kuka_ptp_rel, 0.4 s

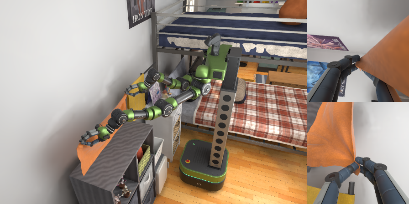R joints -61 74 54 -14 -90 16, 563 498 1213, 75 63 -17, 13 11 99, 0, tips 0 -4 145, 12 2 147, -12 2 147. L joints 61 80 32 1 -59 -2, 539 1041 1214, 50 86 5, 1 6 -100, 0, tips 0 3 146, 12 -4 146, -12 -4 147. Torso joints 468. Camera -140 1653 1985, 33 -77 -54, -93 -38 -3

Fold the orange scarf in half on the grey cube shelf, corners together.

; hold
